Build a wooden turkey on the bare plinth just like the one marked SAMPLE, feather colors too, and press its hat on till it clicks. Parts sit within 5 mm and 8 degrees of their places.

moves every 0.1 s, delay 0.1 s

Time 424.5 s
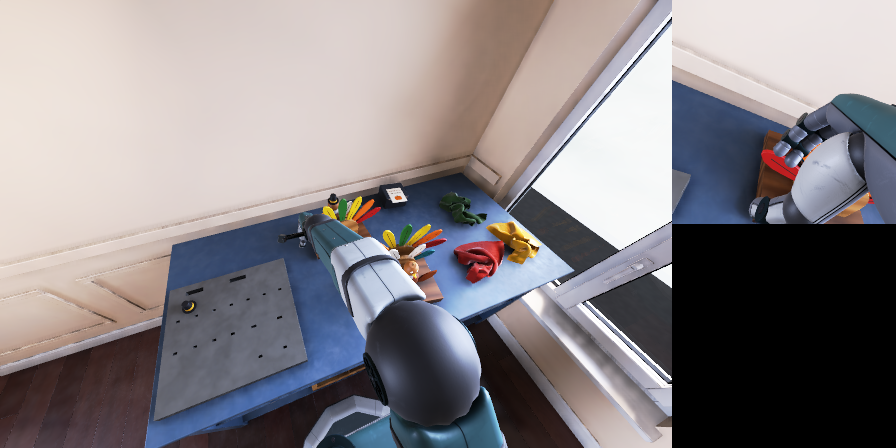C550 R471651365475597504492494599044t515517624i521576625m504576626e516560261 E570550

B448500501
B452500501
B455500501
B460500501
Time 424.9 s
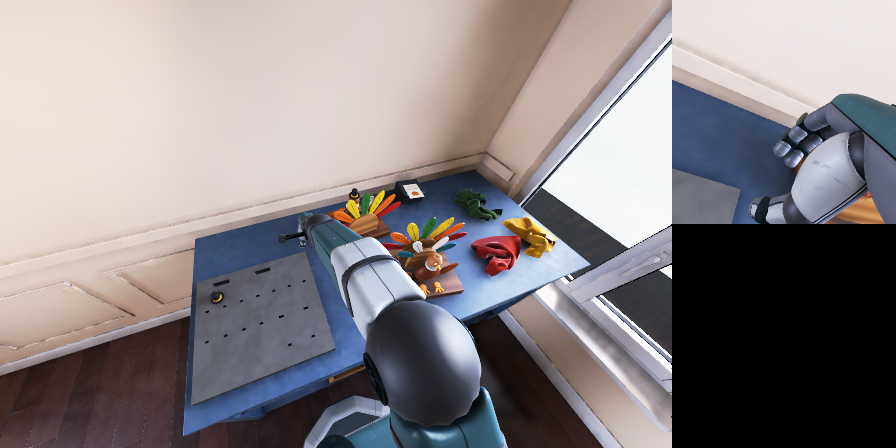C550 R471651365475597504492494599044t515517624i521576625m504576626e517560262 E570550

B465500500
B470500500
B474500500
B479500501
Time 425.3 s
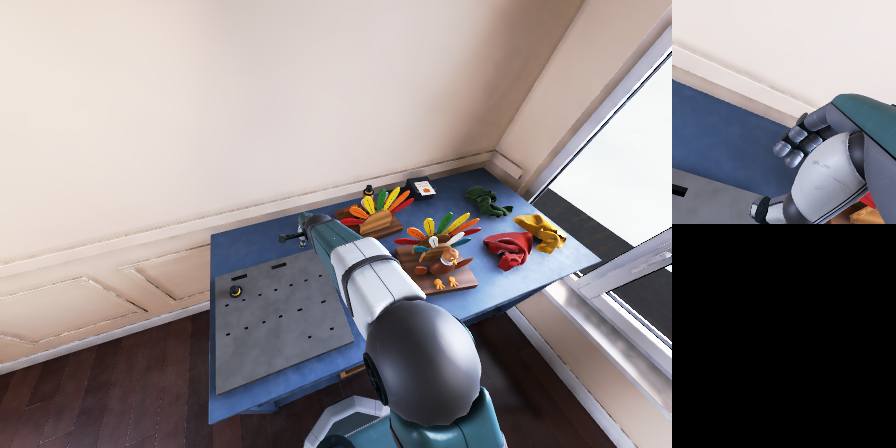C550 R471651365475597504492494599044t515517624i521576625m504576626e518560262 E570550

B485500500
B491500500
B496500500
B500500507
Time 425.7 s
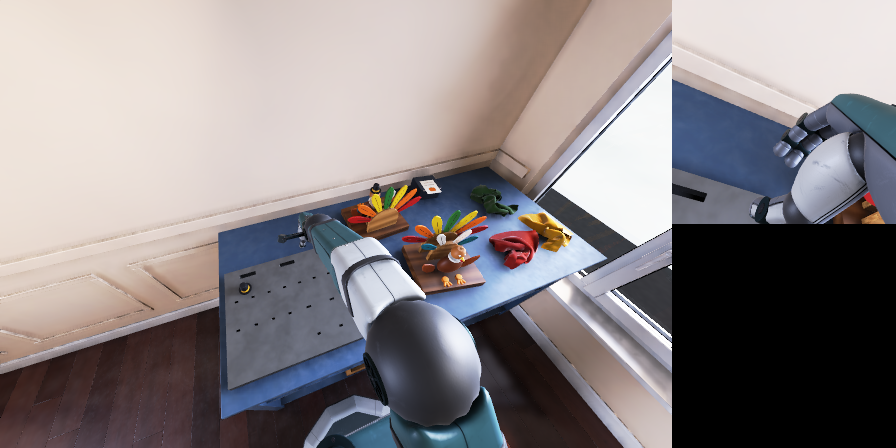C550 R471651365475597504492494599044t515517624i521576625m504576626e519560262 E570550

B502500522
R499500499 B504500540
R498500499 B506500553
B507500562
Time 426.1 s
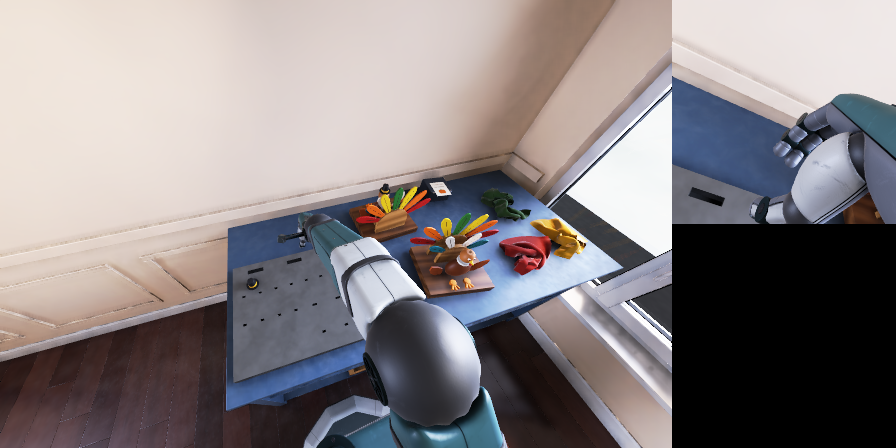C550 R471651364475597504492494599044t515517624i521576625m504576626e518560262 E570550

B507500564
B506500560
B505500551
B504500537
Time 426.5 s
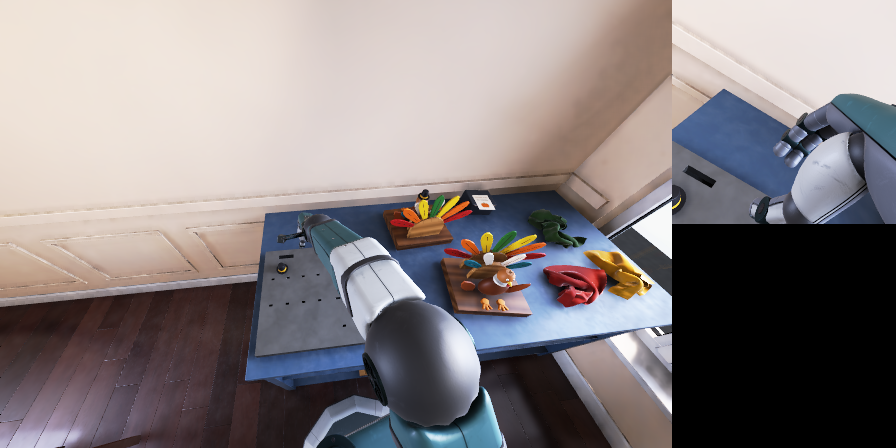C550 R471651364475597504492494599044t515517624i521576625m504576626e518560262 E570550

R500500500500500500500 B502500519
R501500500
hold
hold
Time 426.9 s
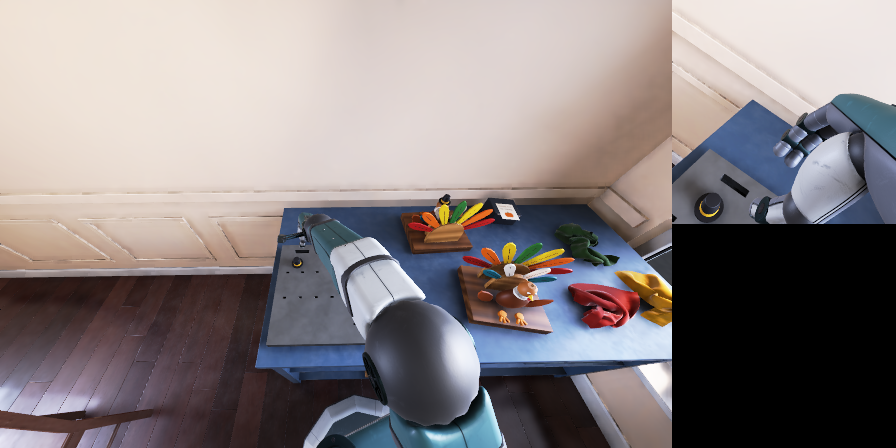C550 R471651365475597504492494599044t515517624i521576625m504576626e519560262 E570550

hold
R493517503500498498500
R486535507499495496500
R481544510499493495500
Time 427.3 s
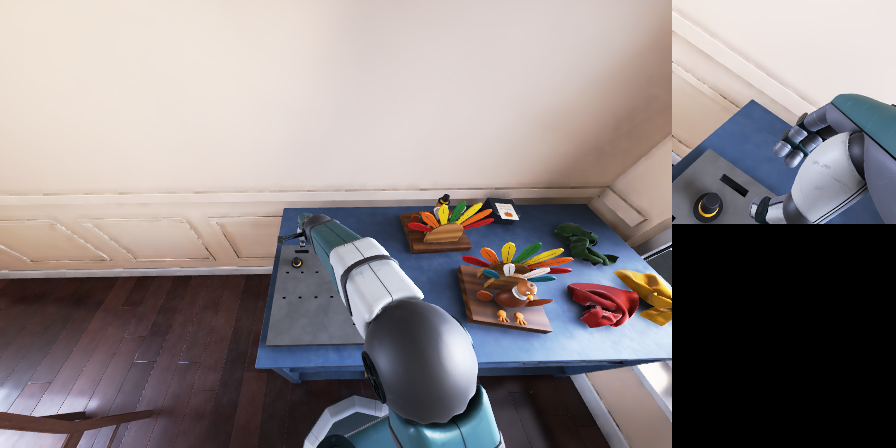C550 R469656366476597503489495599044t515517624i521576625m504576626e516566266 E570550

R480545511499492494500
R482545510499491494500
R484545510499492494500
R487540508500493496500
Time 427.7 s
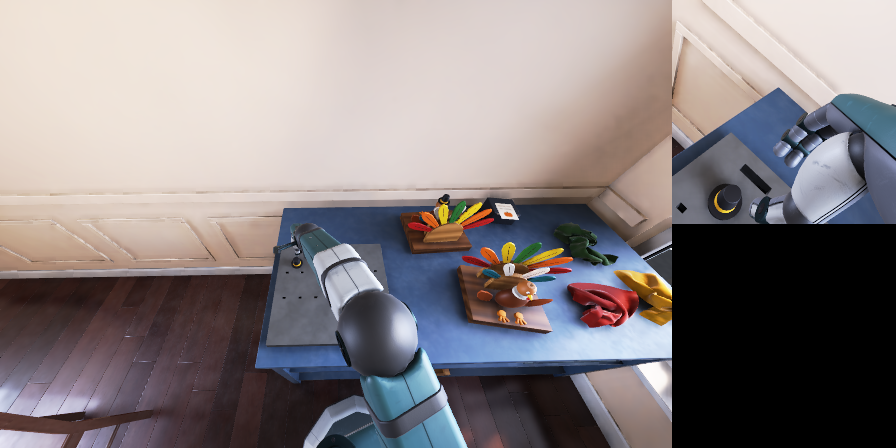C550 R461676370486599498477499597044t515517624i521576625m504576626e510584274 E570550

R491533505500495497500
R496518502
R499506500
hold
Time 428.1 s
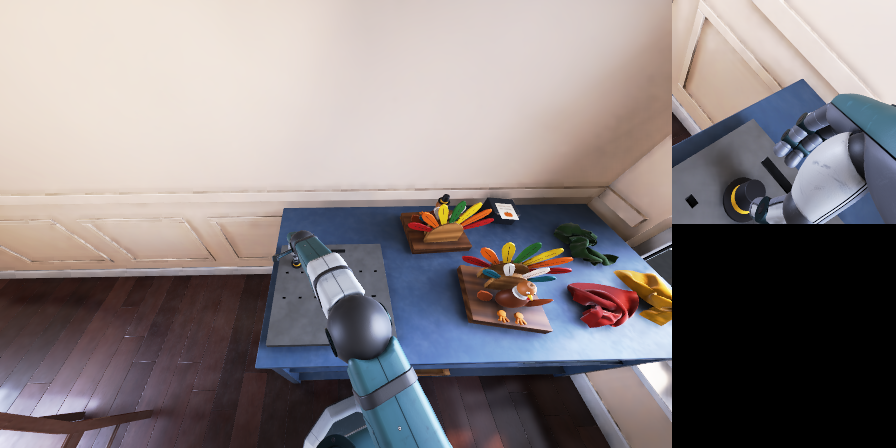C550 R458687372490599496471500596044t515517624i521576625m504576626e508592277 E570550

hold
R500515499
R499530499
R499533499
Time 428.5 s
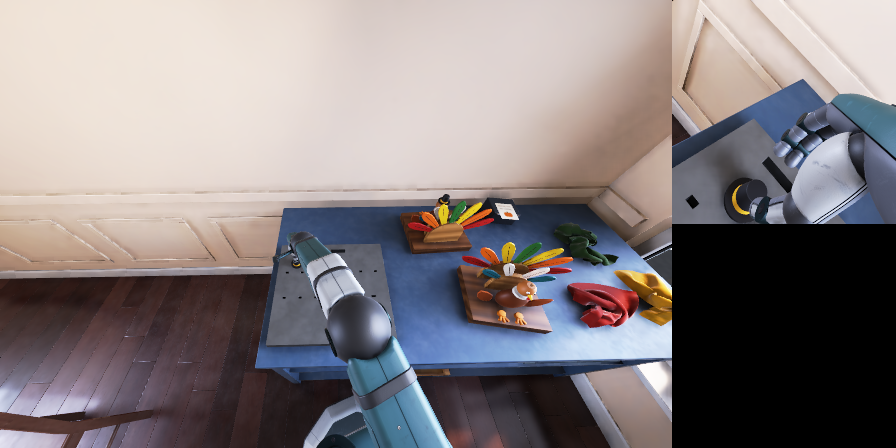C550 R458692371490599497471500596044t515517624i521576625m504576626e508596278 E570550

R500526499
R501514498
R501505499
hold
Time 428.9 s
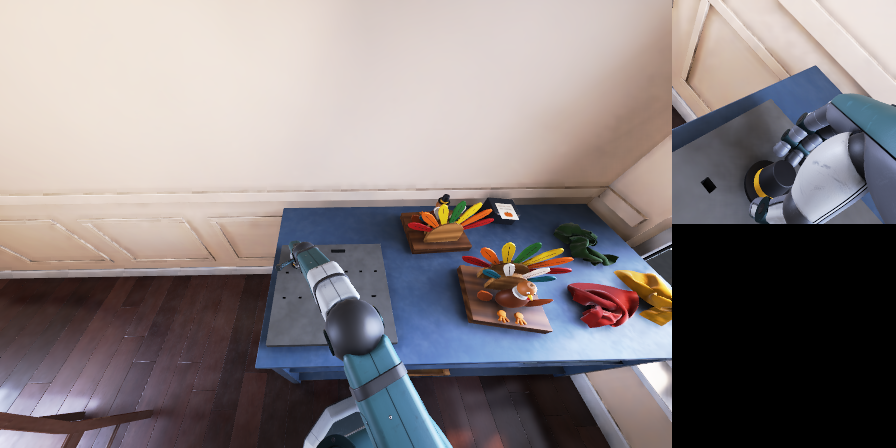C550 R458701371489599497471500596044t515517624i521576625m504576626e507601279 E570550

hold
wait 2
R500499502
R500498503
R501498502501499500500
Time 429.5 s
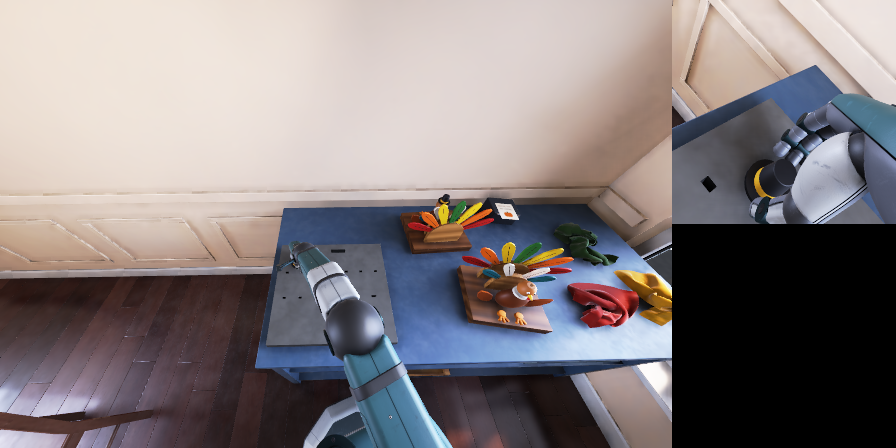C550 R458701372489599497471500596044t515517624i521576625m504576626e507602279 E570550

hold
R500500500500500500500
hold
hold
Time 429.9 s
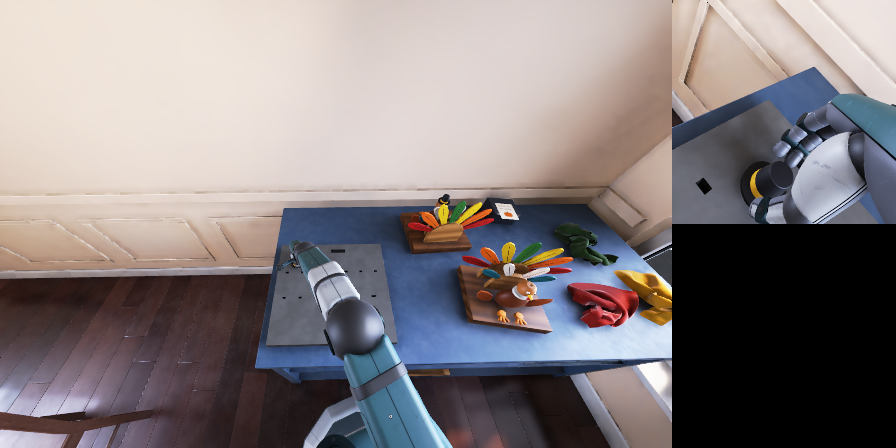C550 R458700372490599497471500596044t515517624i521576625m504576626e507602279 E570550

Rt500507500i500494500m500493499
Rt500513500i500488500m500487499
Ri500488500m500487500
Rt500511500i500487500m500489500
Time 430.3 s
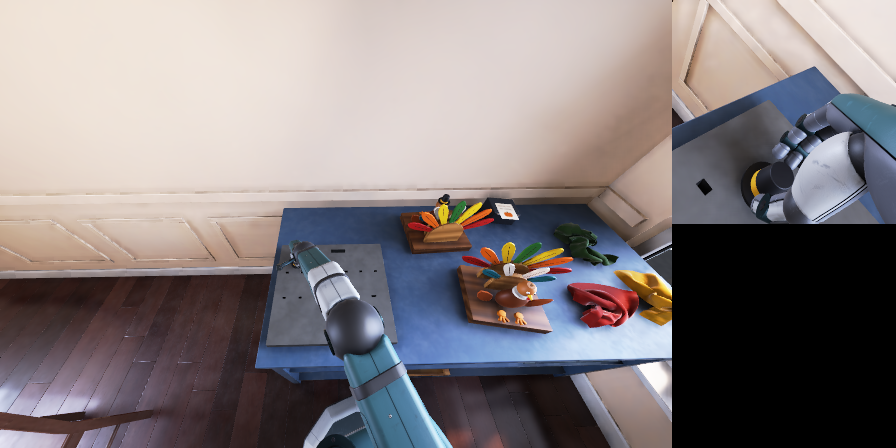C550 R458700372490599497471500596028t515525624i521568626m504567625e507602279 E570550

Rt500501500i500494500m500501500
Rt500504499i500498499m500499499
Rt501512496i499495497m500497498
Rt501515496i499493497m500495498
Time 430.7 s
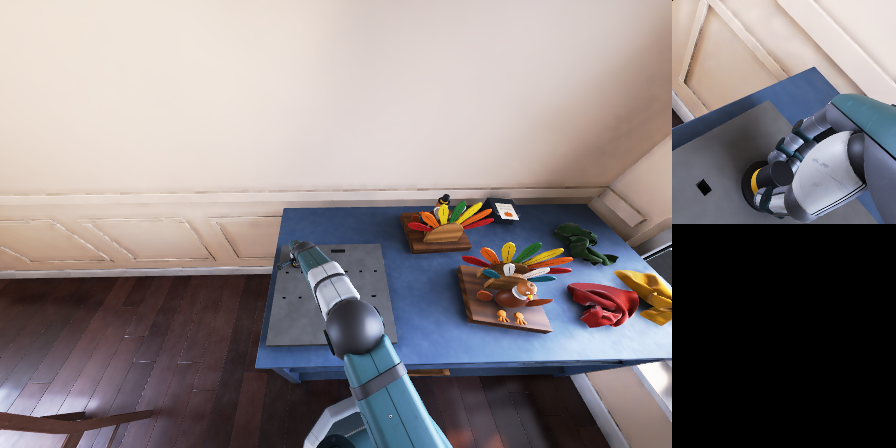C550 R458700372490599497471500596023t515526625i522564626m504564625e507602279 E570550

R501498500t501513496
R507489499t501513496i500490497m500494498
R516480497500502500500
R532479494500504500500t501514496
